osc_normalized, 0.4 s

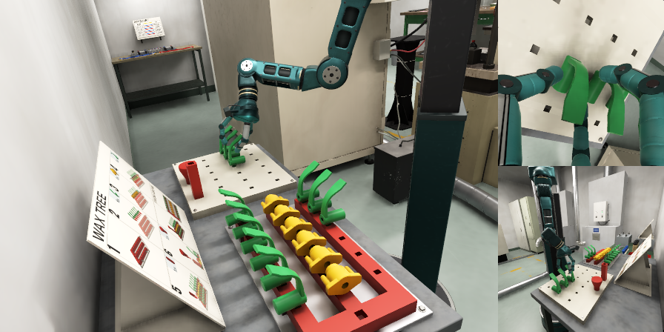R 472 155 950, 37 19 -91, 70 -70 14, 48, tips 0 -32 153, 28 16 152, -28 16 152. Base. Camera -58 1035 1369, 43 -78 -44, -90 -43 -13

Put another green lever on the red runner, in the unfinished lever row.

[0.009, 0.004, -0.021, -0.015, 0.013, -0.007, 0.36, 0.000, 0.000, 0.000, 0.000, 0.000, 0.000, 0.000, 0.000, 0.000, 0.000, 0.000, 0.000]
